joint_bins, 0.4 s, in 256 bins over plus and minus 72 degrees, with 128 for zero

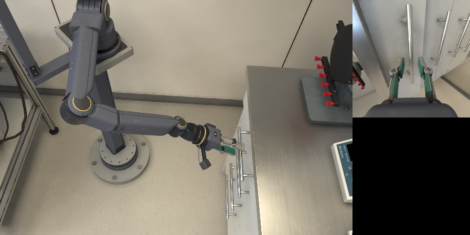R joints 46 96 57 105 -10 -17 4, 622 144 815, 61 61 -50, -35 -36 -87, 34. Camera 843 -337 1725, -40 38 -83, 66 75 2

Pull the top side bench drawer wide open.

123 131 129 121 128 129 128 0
